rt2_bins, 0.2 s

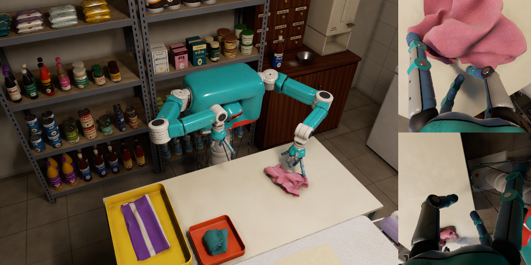R 302 -157 152, 0 0 -100, -53 85 0, 36, tips 0 -25 123, 92 0 112, 0 24 123, -96 0 109. L 487 188 59, 3 -13 -99, 7 -99 13, 10, tips 0 13 123, 89 0 115, 0 -10 122, -87 0 116. Base. Camera 1444 -677 1307, -72 26 -64, 36 93 -2

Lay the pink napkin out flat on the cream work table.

0 128 128 128 128 128 128 181 128 128 128 128 128 128 128 128 128 128 128 128 126 123 127 131 123 103 163 128 130 127 129 128 127 128 125 128 128 128 128 128 128 128
